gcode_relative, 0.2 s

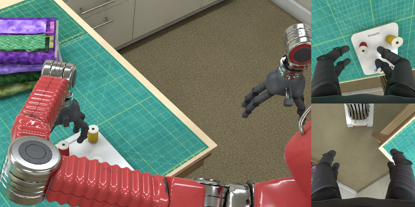R 395 56 233, 0 0 -100, 0 100 0, 126, tips 18 -74 147, 18 74 147, -18 74 147, -18 -74 147. L 320 600 103, 0 0 -100, 47 -88 0, 66, tips 19 41 146, 18 -41 147, -18 -41 147, -18 41 147. Camera -527 375 1218, 67 -1 -74, 9 -99 9

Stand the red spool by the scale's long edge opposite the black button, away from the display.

T2 G91 G1 X-0.4 Y0.7 Z35.3 A0.0 B0.0 C0.0 S65.7
